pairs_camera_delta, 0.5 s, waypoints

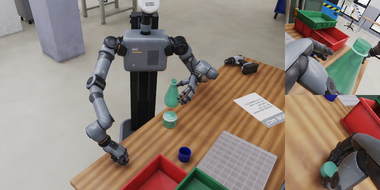R -119 330 1201, -2 80 60, 95 20 -24, 32, tips 17 22 124, 26 70 125, 6 71 124, -13 40 67. L 190 -13 1303, -85 49 19, -17 -60 78, 96, tips 17 13 122, 29 -106 123, 6 -107 125, -18 -107 121. Camera 1009, 1 -80 -61

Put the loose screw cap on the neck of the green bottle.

R: position x=+0 y=+0 z=+0 rotation rx=+0.0 ry=-0.1 rz=+0.0 grip=-4 thumb thumb_x=+0 thumb_y=-1 thumb_z=+0 index index_x=+0 index_y=-1 index_z=+0 middle middle_x=+0 middle_y=-8 middle_z=+1 ring ring_x=+0 ring_y=-1 ring_z=+0 | L: position x=-23 y=+14 z=+6 rotation rx=+0.1 ry=+0.3 rz=-0.4 thumb thumb_x=+0 thumb_y=+0 thumb_z=+0
